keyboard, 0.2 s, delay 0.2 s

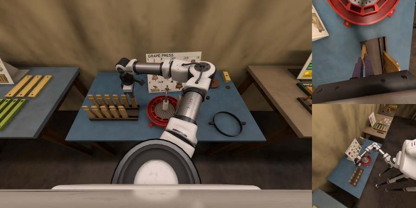R -158 556 466, 0 100 0, 0 0 -100, 7. Base. Head 0 54. Camera 1465, 0 81 58, 100 0 0

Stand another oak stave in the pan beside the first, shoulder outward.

> d25 r30 w8 q13 x7
